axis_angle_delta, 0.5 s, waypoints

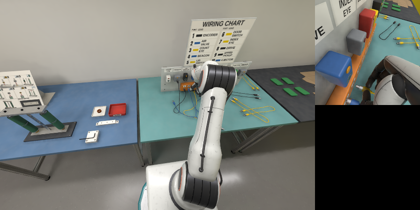R 747 -285 887, 35 26 -90, -7 -95 -30, 0, tips 25 51 155, 26 80 157, 9 62 95, -14 59 84, -30 57 76. Base. Head -8 49. Camera 20 145 1594, 65 -9 -75, -14 -99 0

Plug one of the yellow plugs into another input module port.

position: 0.3 -0.2 0.4; rotation: 0.08 0.50 0.86 2.7; thumb: 0.0 0.3 -0.1; index: 0.0 -0.3 -0.1; middle: 0.0 0.0 0.0; ring: 0.0 0.0 0.0; little: 0.0 0.1 0.0
base: 0.0 0.0 0.0
head: 0.1 0.0
